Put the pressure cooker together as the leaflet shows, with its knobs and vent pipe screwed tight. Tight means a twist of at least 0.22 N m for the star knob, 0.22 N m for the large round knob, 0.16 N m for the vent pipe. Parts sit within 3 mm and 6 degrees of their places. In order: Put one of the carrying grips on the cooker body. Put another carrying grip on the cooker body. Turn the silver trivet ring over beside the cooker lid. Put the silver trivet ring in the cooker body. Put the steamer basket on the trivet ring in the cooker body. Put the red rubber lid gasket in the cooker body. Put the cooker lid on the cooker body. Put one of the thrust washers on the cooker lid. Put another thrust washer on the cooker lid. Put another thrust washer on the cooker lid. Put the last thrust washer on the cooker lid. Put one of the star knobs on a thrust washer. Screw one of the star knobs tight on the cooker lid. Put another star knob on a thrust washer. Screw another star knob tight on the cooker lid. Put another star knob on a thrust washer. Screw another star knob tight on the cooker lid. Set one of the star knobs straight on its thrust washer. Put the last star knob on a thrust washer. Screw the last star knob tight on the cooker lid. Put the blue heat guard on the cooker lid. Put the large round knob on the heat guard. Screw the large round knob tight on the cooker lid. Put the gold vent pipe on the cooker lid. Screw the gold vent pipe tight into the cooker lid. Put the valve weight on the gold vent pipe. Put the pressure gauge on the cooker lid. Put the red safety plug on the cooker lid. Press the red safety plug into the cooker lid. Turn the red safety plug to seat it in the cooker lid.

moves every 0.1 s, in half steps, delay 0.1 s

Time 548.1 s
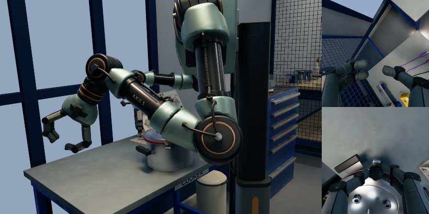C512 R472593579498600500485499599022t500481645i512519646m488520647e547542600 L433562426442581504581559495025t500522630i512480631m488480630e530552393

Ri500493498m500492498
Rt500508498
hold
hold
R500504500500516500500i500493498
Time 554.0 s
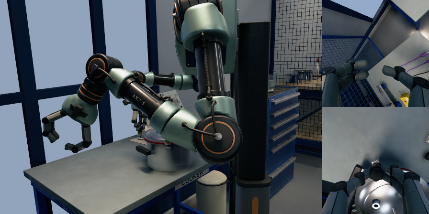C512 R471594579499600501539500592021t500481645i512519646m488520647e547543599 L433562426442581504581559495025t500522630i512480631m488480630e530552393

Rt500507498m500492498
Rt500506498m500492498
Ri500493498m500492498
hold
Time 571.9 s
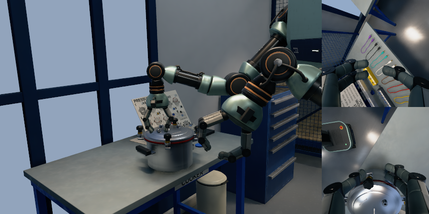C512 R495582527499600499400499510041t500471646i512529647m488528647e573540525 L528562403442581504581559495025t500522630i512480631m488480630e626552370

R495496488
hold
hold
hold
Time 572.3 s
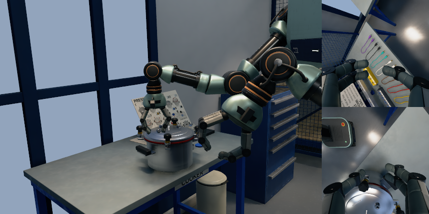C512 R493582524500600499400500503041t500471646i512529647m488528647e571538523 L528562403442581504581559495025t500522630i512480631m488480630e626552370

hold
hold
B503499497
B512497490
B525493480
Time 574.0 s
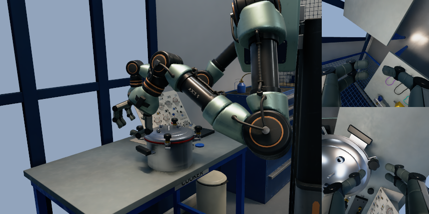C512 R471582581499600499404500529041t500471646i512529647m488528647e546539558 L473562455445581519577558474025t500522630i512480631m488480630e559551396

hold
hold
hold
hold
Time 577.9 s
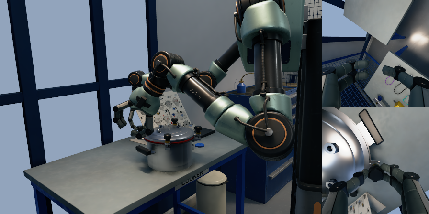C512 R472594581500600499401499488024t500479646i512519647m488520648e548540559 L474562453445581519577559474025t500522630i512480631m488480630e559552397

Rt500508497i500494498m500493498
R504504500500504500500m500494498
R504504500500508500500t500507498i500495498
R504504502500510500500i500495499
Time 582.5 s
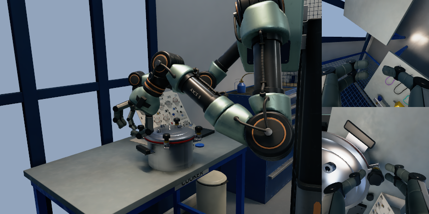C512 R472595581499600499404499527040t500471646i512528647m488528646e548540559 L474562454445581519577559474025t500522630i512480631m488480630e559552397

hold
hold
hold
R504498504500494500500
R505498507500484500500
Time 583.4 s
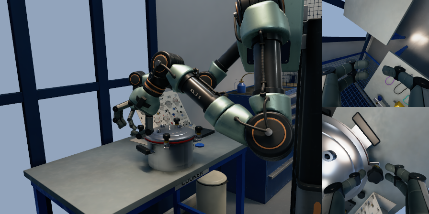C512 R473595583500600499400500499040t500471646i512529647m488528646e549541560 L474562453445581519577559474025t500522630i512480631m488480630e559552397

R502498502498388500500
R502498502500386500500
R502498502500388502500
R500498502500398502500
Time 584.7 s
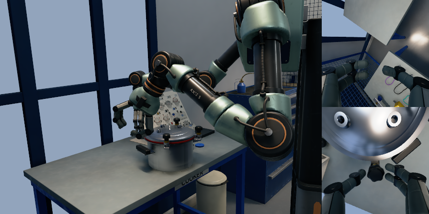C512 R471595584501600499484499401040t500471646i512529647m488528646e548540561 L474562453445581519577559474025t500522630i512480631m488480630e559552397

R504498500500518500500
R504498500500514500500t500505500i500495500
Rt500505500i500495500m500495500
Rt500506500i500495500
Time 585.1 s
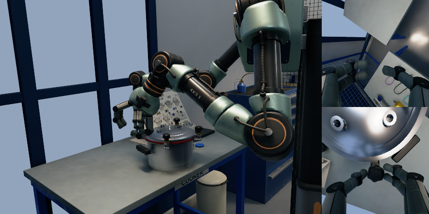C512 R471595584502600499476499403032t500475646i512524646m488524646e548540561 L474562453445581519577559474025t500522630i512480631m488480630e559552397

Rt500506500i500495500m500495500
Rt500507500i500494500m500495500
Rt500507499i500494500m500494500
Rt500508499i500493500m500493500
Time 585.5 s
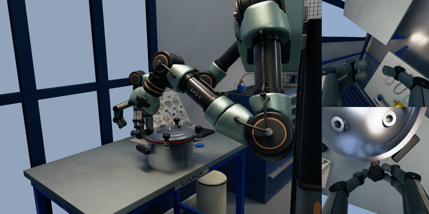C512 R472594584501600499476499403026t500478647i512521647m488522647e548540561 L474562453445581519577559474025t500522630i512480631m488480630e559552397

Rt500503498i500493499m500493499
Ri500497499m500492499
Rt500507498i500495498m500495498
Rt500511497i500493497m500493497
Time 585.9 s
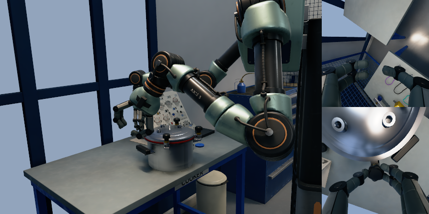C512 R472594584501600499476499403024t500478646i512518648m488519648e548540561 L474562453445581519577559474025t500522630i512480631m488480630e559552397

Rt500508498i500496498m500497498
Rt500501500i500499500m500499500
Rt500499500i500501500m500500501
R502504500500502500500t500502500i500499500m500499500
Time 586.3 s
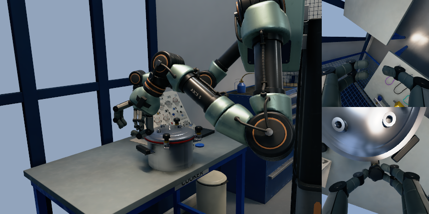C512 R472594584501600499476499403025t500478646i512520647m488520647e548540561 L474562453445581519577559474025t500522630i512480631m488480630e559552397

Rt500504499m500498499
Ri500496498m500495498
R502500500500504500500t500507497i500494498m500493498
Rt500509497i500492498m500491498
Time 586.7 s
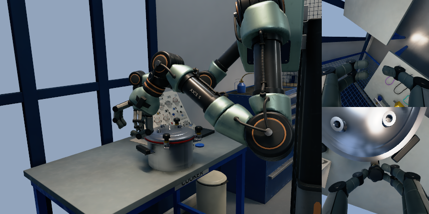C512 R472595584502600499476499403026t500477646i512520647m488521647e548540560 L474562453445581519577559474025t500522630i512480631m488480630e559552397

R502498500500506502500t500511497i500492498m500491498
R502500500500510502500t500512496i500492497m500490497
R502504500500512500500t500511496m500491497
Rt500509497i500494498m500492498
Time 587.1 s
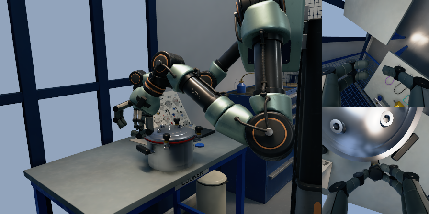C512 R472594584501600499471499404021t500480645i512518646m488519647e549540560 L474562453445581519577559474025t500522630i512480631m488480630e559552397

hold
Rt500512496i500492498m500490497
Ri500491497
hold
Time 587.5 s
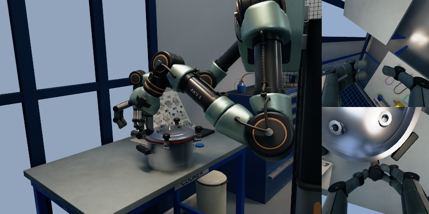C512 R472594584501600499470500405021t500480645i512518646m488518646e548540560 L474562453445581519577559474025t500522630i512480631m488480630e559552397

hold
Rt500513496m500490497
hold
Rt500514496i500491497m500489497
hold
Rt500513496
Rt500512496i500491498m500490497
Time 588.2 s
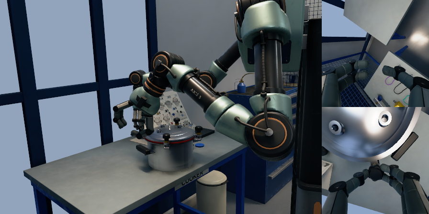C512 R472594584501600499469500405021t500480645i512518646m488518646e548540560 L474562453445581519577559474025t500522630i512480631m488480630e559552397

R502504500500504500500t500511496i500492498m500491497
R502504500500516500500
R502504500500526500500t500511497i500493498m500492498
R502504500498522500500m500491498
Ri500493498
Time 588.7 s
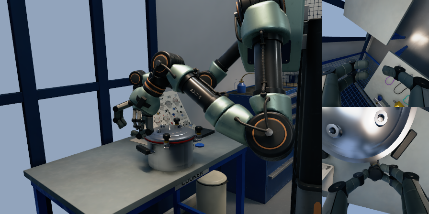C512 R472594584501600499461500408021t500479645i512517646m488518646e548540560 L474562453445581519577559474025t500522630i512480631m488480630e559552397

Ri500494498m500492498
Rt500510496i500495498m500493498
Rt500509497i500495498m500493498
Rm500494498
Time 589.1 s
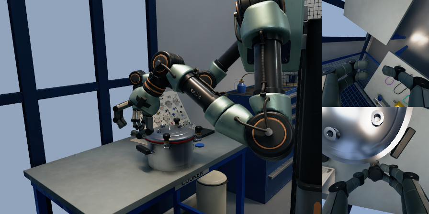C512 R472594584501600498458499409022t500479645i512517646m488518647e548540561 L474562453445581519577559474025t500522630i512480631m488480630e559552397

Rt500510497i500493498m500492498
R502506500500502500500t500512496i500492497m500490497
Rt500513496i500491497
hold
Rt500513496m500490497
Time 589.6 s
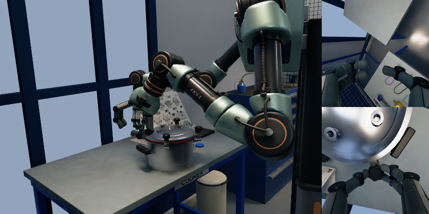C512 R472594584501600499457499409021t500480645i512517646m488518646e548540560 L474562453445581519577559474025t500522630i512480631m488480630e559552397

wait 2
R502506500500514500500
R502506500500526500500t500512496
R502506500500524500500i500492498
hold
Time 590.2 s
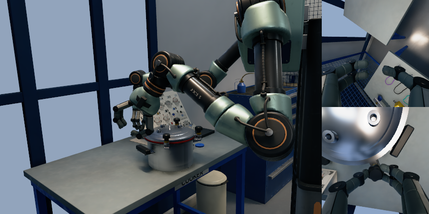C512 R472594584501600499450499413020t500480645i512516646m488518646e548540560 L474562453445581519577559474025t500522630i512480631m488480630e559552397

Rt500511496i500494498m500492498
Ri500494498
hold
Rt500511497
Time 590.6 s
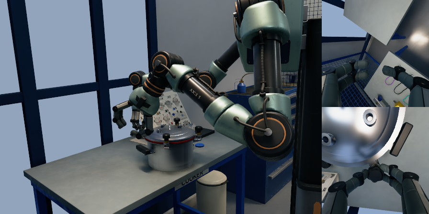C512 R472595584501600499447500415021t500479645i512517646m488518646e548540560 L474562453445581519577559474025t500522630i512480631m488480630e559552397

Rt500511497
hold
hold
Rt500511496i500495498m500493498
Rt500510497
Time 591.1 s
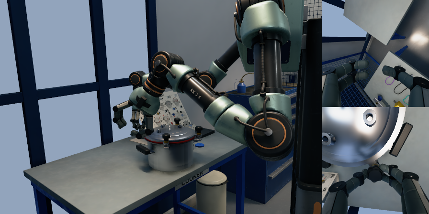C512 R472595584501600499447500415021t500478646i512516646m488517646e548540560 L474562453445581519577559474025t500522630i512480631m488480630e559552397

Ri500496499m500494499
Rt500509497i500497499
Rt500505499i500500499m500498500
Rt500501499i500502500m500501500
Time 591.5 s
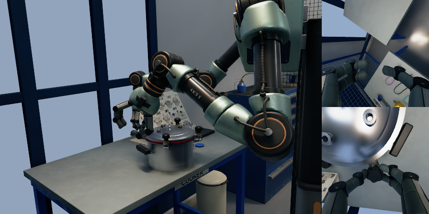C512 R472595584501600499447500415022t500478646i512516646m488517646e548540560 L474562453445581519577559474025t500522630i512480631m488480630e559552397

Rt500496500i500507501m500506500
Rt500493499i500511501m500509500
Rm500508500
R504496498
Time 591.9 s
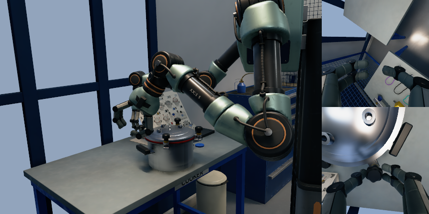C512 R472595584501600499446500416033t500473646i512523647m488523647e548540560 L473562453445581519577558474025t500522630i512480631m488480630e559552397

Rm500503500
hold
hold
hold
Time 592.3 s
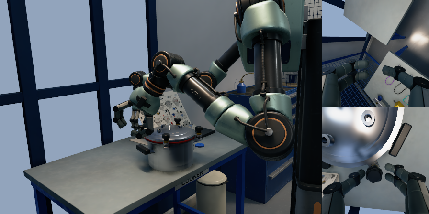C512 R472595584501600499446499416041t500470645i512528647m488528647e549540560 L474562453445581519577559474025t500522630i512480631m488480630e559552396

hold
hold
R504496502
hold
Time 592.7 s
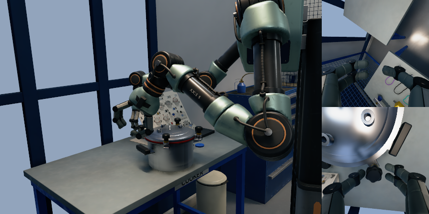C512 R472595584501600499446499416041t500470645i512528647m488529647e549540560 L474562453445581519577559474025t500522630i512480631m488480630e559552397

hold
R502498500
hold
R502496500
R504486500
R506472503
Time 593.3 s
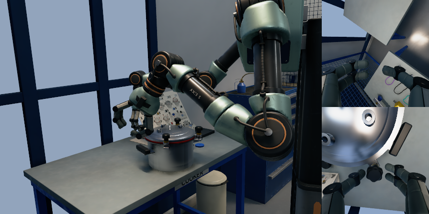C512 R472594584501600499446499416041t500470645i512528647m488529647e549540560 L474562453445581519577559474025t500522630i512480631m488480630e559552397

R512458505
R521450514500502500500
R543454534500512500500
R568468552498524500500
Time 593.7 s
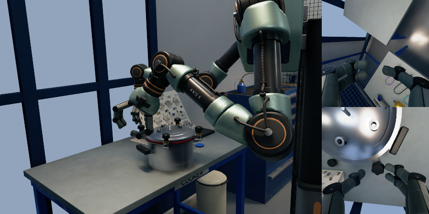C512 R475586586500600499445499417041t500470645i512528647m488529647e550541561 L474562453445581519577559474025t500522630i512480631m488480630e559552397

R584486566498536500500
R592498569500546500500
R592506569500556498500
R589506564500560498500
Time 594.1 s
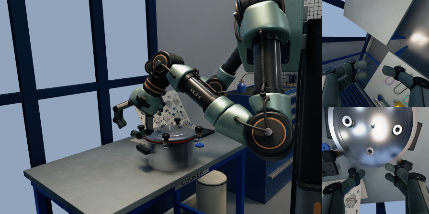C512 R492583599500600499423499436041t500470645i512528647m488529647e562547571 L474562454445581519577559474025t500522630i512480631m488480630e559552396

R589508564500566500500
R587508562500568500500
R593506565498570500500
R595506565498570500500
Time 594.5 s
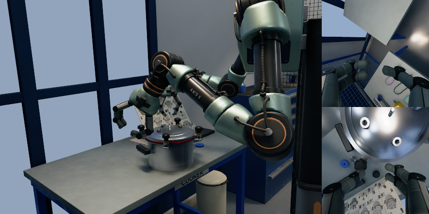C512 R511585613499600499402499479041t500470645i512528647m488529647e580549585 L474562453445581519577559474025t500522630i512480631m488480630e559552397

R595508565500568500500
R589508564500562500500
R589508562500556500500
R583506556500546500500
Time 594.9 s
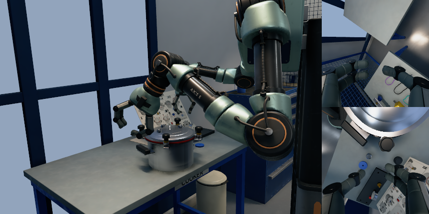C512 R530587626499600499403499525041t500470645i512528647m488529647e603541601 L474562454445581519577559474025t500522630i512480631m488480630e559552397

R576504551500536500500
R561502542498524500500
R545502530500512500500
R532500521500506500500
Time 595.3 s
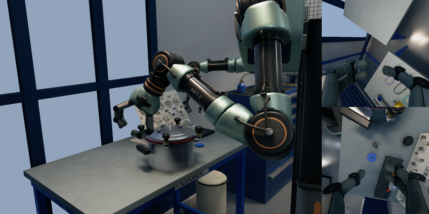C512 R545588636499600499412500547041t500470645i512528647m488529647e619524613 L474562454445581519577559474025t500522630i512480631m488480630e559552397

R515498507
hold
R502498498
hold
Ri500501500
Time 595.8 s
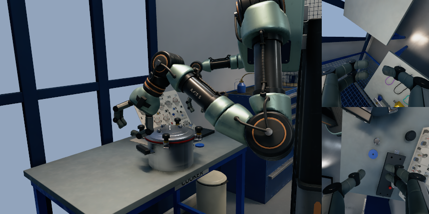C512 R548589638499600499413499548041t500470645i512528647m488529647e622518616 L474562454445581519577559474025t500522630i512480631m488480630e559552397

Rt500494503i500507502m500506502
Rt500482505i500521504m500521504
Rt500465502i500531502m500531502
Rt500463498i500537498m500537498
Rm500526496
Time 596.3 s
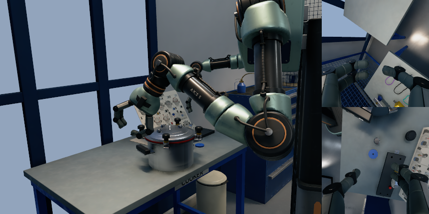C512 R548589638499600499412499548079t500452650i512547650m488547651e622518616 L474562454445581519577559474025t500522630i512480631m488480630e559552397

Rt500487497i500515497m500515497
Rt500495498i500505498
Rm500502499
R502500498t500504499i500497499m500496499
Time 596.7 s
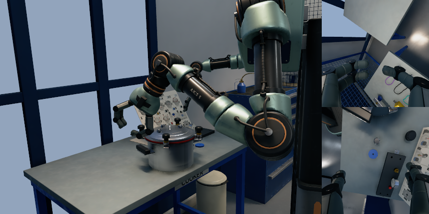C512 R548589638499600499412499548126t500426646i512573647m488574647e622518616 L474562454445581519577559474025t500522630i512480631m488480630e559552397

R502518496t500512500i500488500m500488500
R502540496t500512500i500488500m500489500
R504570498t500510500i500489500m500489500
R504596498t500507500i500489500m500489500
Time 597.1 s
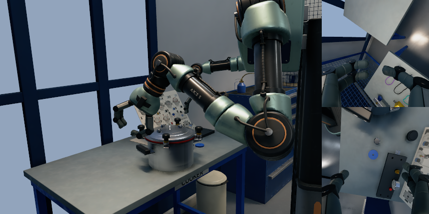C512 R548593638499600499412499548110t500436646i512563647m488563647e622522614 L474562454445581519577559474025t500522630i512480631m488480630e559552397

R502608498t500505500i500489500m500489500
R500604500t500505500i500489500m500489500
R502594498t500506499i500489497m500489498
R502582496t500507500i500489493m500489494
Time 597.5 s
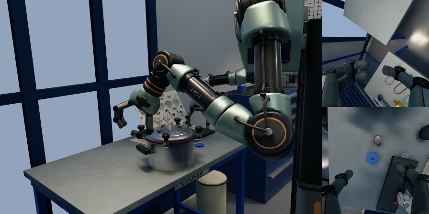C512 R548614639499600498413500548090t500443646i512550647m488551647e616537603 L474562454445581519577559474025t500522630i512480631m488480630e559552397

R502558498t500508499i500491492m500490490
R502540498t500509497i500495493m500495493
R504520498t500509494i500498496m500498495
R502504498t500509491i500499498
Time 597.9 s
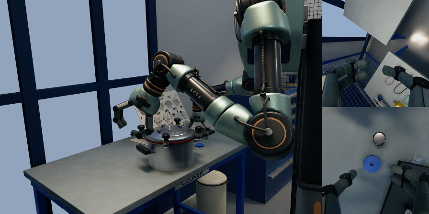C512 R548628638499600498412500548067t500453645i512537639m488537638e610544597 L474562454445581519577559474025t500522630i512480631m488480630e559552397

Rt500504500i500498499m500497499
Rt500504504i500495499m500495499
Rt500500499i500501500m500500501
Rt500502497i500499500m500500501
